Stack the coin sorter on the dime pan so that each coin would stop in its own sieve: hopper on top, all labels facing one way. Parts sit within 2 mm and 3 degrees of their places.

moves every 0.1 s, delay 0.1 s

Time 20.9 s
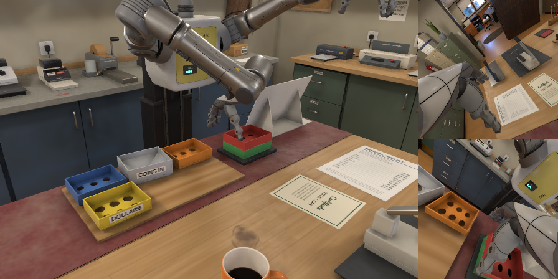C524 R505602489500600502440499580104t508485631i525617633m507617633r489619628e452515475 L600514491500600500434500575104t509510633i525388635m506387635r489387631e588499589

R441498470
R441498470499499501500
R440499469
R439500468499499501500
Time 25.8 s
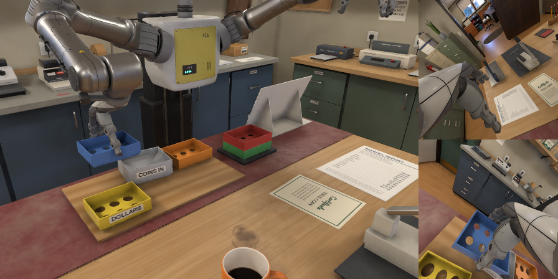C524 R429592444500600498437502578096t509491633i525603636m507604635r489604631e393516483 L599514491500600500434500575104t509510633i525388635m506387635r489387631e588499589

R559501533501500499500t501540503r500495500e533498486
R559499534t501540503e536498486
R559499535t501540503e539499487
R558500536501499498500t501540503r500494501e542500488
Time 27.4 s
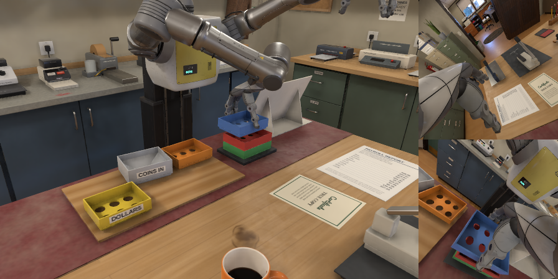C524 R523597499500600498436501577096t509491633i525603636m507604635r489604632e464518477 L600514491500600500434500575104t509510633i525388635m506387635r489387631e588499589

R504503504t502540503r500495500e508505501
Rt502540503
Rt502540503
Rt502540503r500494501
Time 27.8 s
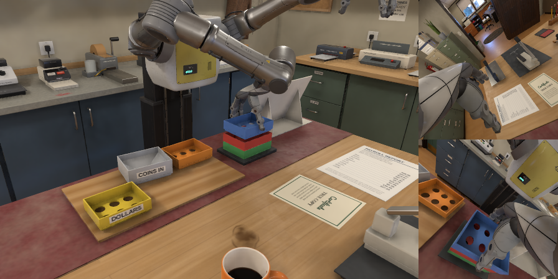C524 R527599501501600499436502577096t509491633i525603636m507604635r489604631e467519478 L600514491500600500434500575104t509510633i525388635m506387635r489387631e588499589

Rt502539503
Rt502539503
R500500503t502539503
R500501505t502539503r500495500
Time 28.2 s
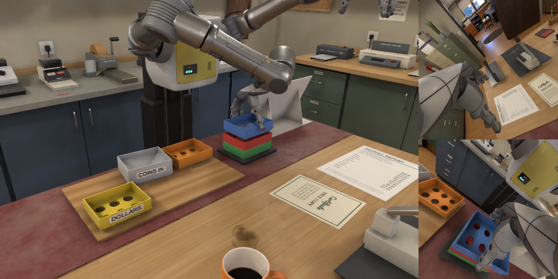C524 R527599501501600499437502577096t509491633i525603636m507603635r489604632e467519478 L600514491500600500434500575104t509510633i525388635m506387635r489387631e588499589

R500503505t502539503
R500504503t502539503
R499505502t502539503m499487500r500494500
R499505501t502539503
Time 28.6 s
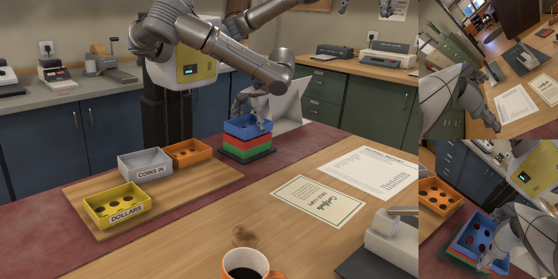C524 R527601502501600499437502577096t509491633i525603636m507603635r489604631e468520478 L600514491500600500434500575104t509510633i525388635m506387635r489387631e588499589

R499505502t502539503
R499505502t502539503r500493501
R499505502500500499500t502539503
Rt502539503
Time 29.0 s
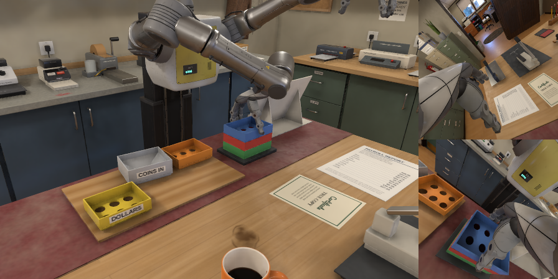C524 R527603502501600499437502577096t509491633i525603636m506603635r489604631e468521478 L600514491500600500434500575104t509510633i525388635m506387635r489387631e588499589

Rt502539503r500494501
Rt502539503
Rt502539503
Rt501529504i499482501m500491500r500496500
Rt500510502i500494501m500497500r500499500
Rt500499500i500501500m500501500r500501500
hold
Rt500500499i500501500m500501500r500501500
Ri500501500m500501500r500501500
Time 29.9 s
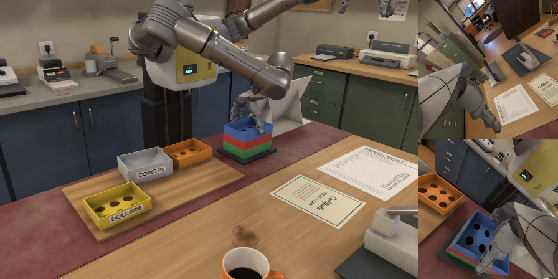C524 R527604503502600499437502577101t508487632i525604635m507605635r489605631e468522477 L600514491500600500434500575104t509510633i525388635m506387635r489387631e588499589

R499497501t500498498i500503500m500503500r500503500
R498486500t499491495i499504500m500508499r500509500
R493474498t499493496i500510497m500511498r500511498
R476471492t500497498
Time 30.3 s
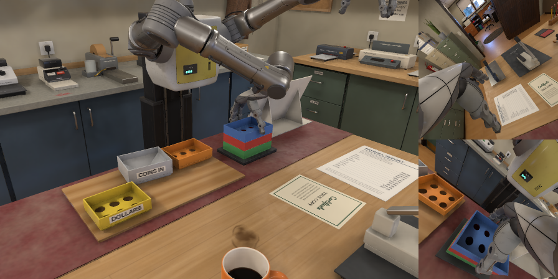C524 R526602502502600499437502577104t508485630i525608635m507609635r489609632e467521478 L600514491500600500434500575104t509510633i525388635m506387635r489387631e588499589

R456477486500500501500t500501501i500506498
R443490481t500502502e451489493
R438503479t500503502e449495494
R438514480500501502500t500503502
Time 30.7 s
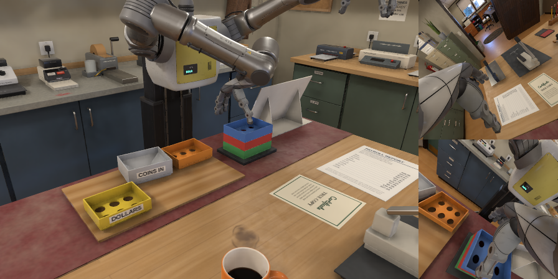C524 R512593497502600498437503577104t508482629i525617633m507617634r489617630e451514475 L600514491500600500434500575104t509510633i525388635m506387635r489387631e588499589

R440521482
R445524484t500502501
R453523485
R466519490
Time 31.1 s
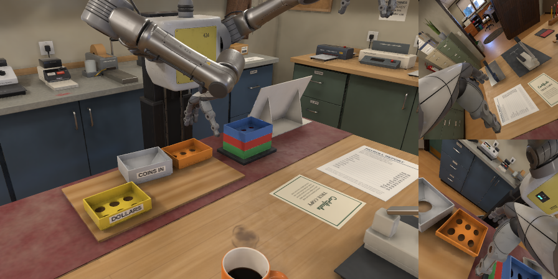C524 R490599489501600498437502578104t508485631i525617633m507617633r489617629e429516473 L600514491500600500434500575104t509510633i525388635m506387635r489387631e588499589

R477515494
R489508498
R496503500
hold
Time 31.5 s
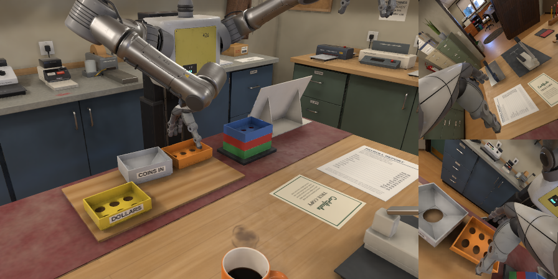C524 R477607484501600499437502578104t508486631i525617633m507617633r489617629e421519473 L600514491500600500434500575104t509510633i525388635m506387635r489387631e588499589

R500500502
hold
hold
R500506501500500501500
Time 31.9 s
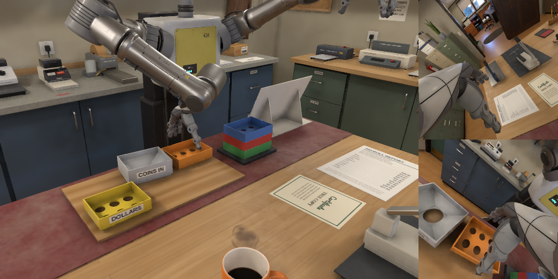C524 R477608484501600498437502578104t508486631i525617633m507617633r489617629e421519473 L600514491500600500434500575104t509510633i525388635m506387635r489387631e588499589

R501513501500500502500e513505497
R501518501
R502518501t500502501i500498501m500498501r500498501
R500514501t501505503i500495503m500494502r500494502
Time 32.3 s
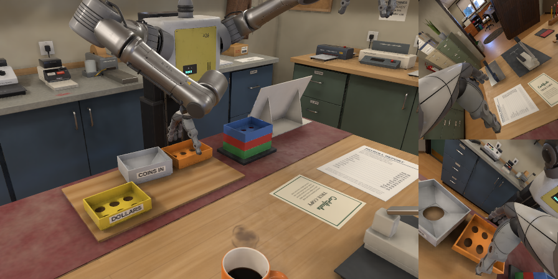C524 R477613484499600499437500578104t508486631i525617633m507617633r489617629e425521472 L600514491500600500434500575104t509510633i525388635m506387635r489387631e588499589

R500510502t501508503i500492503m500491502r500491502
Rt501510502i500490502m500490501r500490501
Rt501509501i500495501m500495500r500495500
Rt499497499i500499500m500501500r499500500
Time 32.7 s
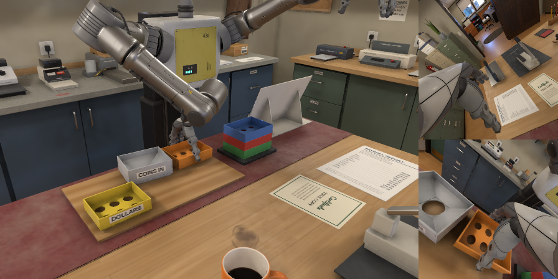C524 R477617484499600499437500578100t509492634i525610635m507608636r489608632e426523472 L599514491500600500434500575104t509510633i525388635m506387635r489387631e588499589

Rt499510502i500494502m500497500r500498500
R500499501t500525503i499485503m500492500r500496501
Rt501538502i499479503m500489500r500495501
R500498501t500536502r500494501
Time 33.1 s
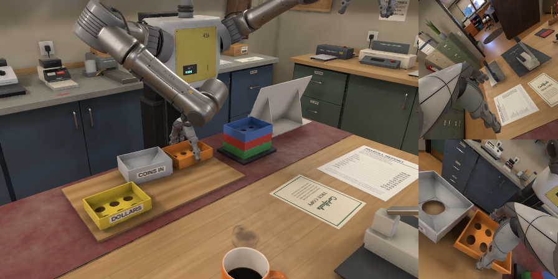C524 R477617484499600499437500578096t509494634i525607636m507607635r489607632e426523472 L600514491500600500434500575104t509510633i525388635m506387635r489387631e588499589

R499489502t501538502i499477501m500486500r500495501
R499477502t500538502
R502460504t500538502
R508448506t500539502
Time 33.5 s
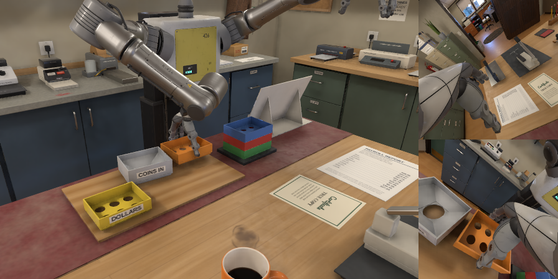C524 R477611484499600499437500578095t509494634i525606635m507606635r489607632e424521472 L600514491500600500434500575104t509510633i525388635m506387635r489387631e588499589

R525450510t500539502e515479504
R543460513500500500500t500539502e535484501
R555471517t500539502e549489500
R559478520500499499500t500539502e553493502
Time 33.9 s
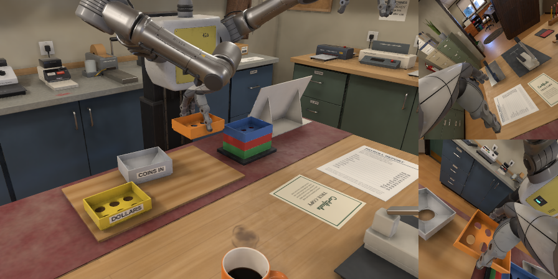C524 R486594488499600498437501578096t509494634i525606635m507606635r489607632e429513474 L599513491501600500434500575104t509510633i525388635m506387635r489387631e588499589

R560483521t500539502
R559489521t500539502
R556497521500500498500t500539502
R551505520t500539502
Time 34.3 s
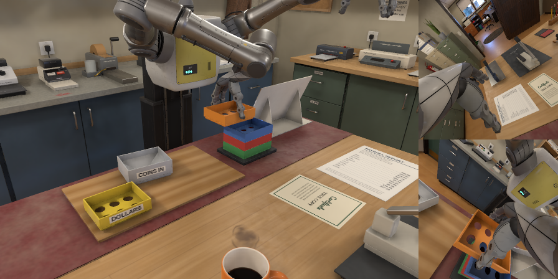C524 R514587497499600499437501577096t509494634i525606635m507606635r489607632e451511476 L600514491500600500434500575104t509510633i525388635m506387635r489387631e588499589

R535513515t500539502
R517517508t500539502
R505512503t500539502
R500504501t500539502
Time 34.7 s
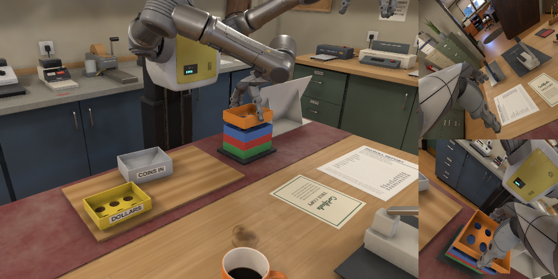C524 R527592502500600499437501577096t509494634i525606635m507606635r489607632e466516479 L600514491500600500434500575104t509510633i525388635m506387635r489387631e588499589

R499500501t500539502
Rt500539502
Rt500539502
Rt500538502
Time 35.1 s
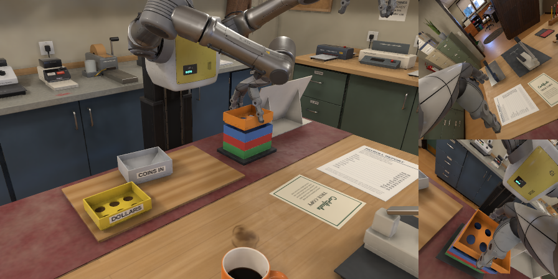C524 R527593502501600499437502577096t509494634i525606635m507606635r489607632e466516478 L600514491500600500434500575104t509510633i525388635m506387635r489387631e588499589

Rt500538502
Rt500538502
R499499501t500538502
Rt500538502
Rt500538502
R499499501t500538502
Rt500538502
Rt500538502
R500500500t500538502
R500502500500499500500t500538502
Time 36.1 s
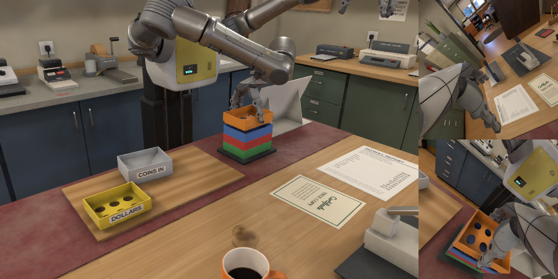C524 R526593502501600499437502577096t509494634i525606635m507606635r489607632e466516478 L600514491500600500434500575104t509510633i525388635m506387635r489387631e588499589

R501504500t500538502e506503501
R501505500t500538502e506503501
R500505500t500538502e506503501
R499505500t500538502r500496500e504505500
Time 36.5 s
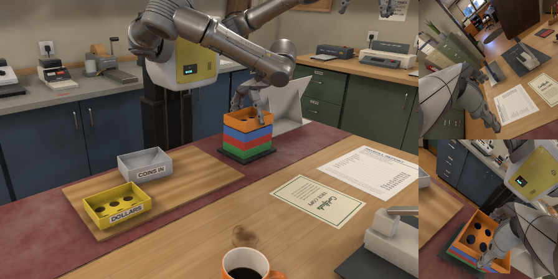C524 R527595501501600499436502577096t509494634i525606635m507606635r489607632e467517479 L600514491500600500434500575104t509510633i525388635m506387635r489387631e588499589

R499504500t500538502
R499503500t500538502r500495500
Rt500538502
Rt500538502m499486500r500494501
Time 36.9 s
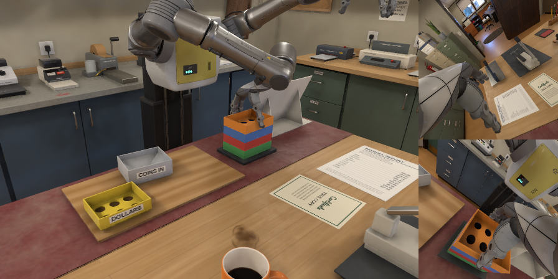C524 R527597501501600499436501577096t509494634i525606635m507606635r489607631e467518479 L600514491500600500434500575104t509510633i525388635m506387635r489387631e588499589

Rt500538502
Rt500531503i499482502m499489500r500495501
Rt500511502i500493501m500496500r500498500
R499499501t500500499i500501500m501500500r500501500
R499500500t500500499m500501500
Rt500500499i500501500r500501500
Rt500499499m500501500r500501500
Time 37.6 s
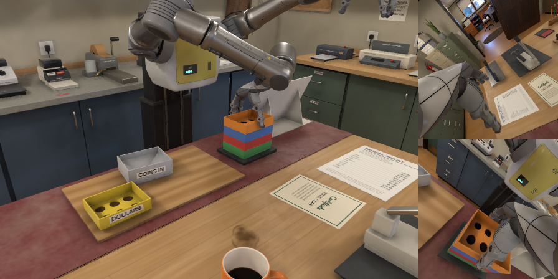C524 R527597501501600499436501577099t509492633i525608635m507607635r489608631e467518479 L600514491500600500434500575104t509510633i525388635m506387635r489387631e588499589

R500497501500500500500t500497499i500502500m500503500r500503500
R499486501t499493497i500506499m500507499r500507499
R497474499i500508498m500508498r500508498
R483475487i500505498
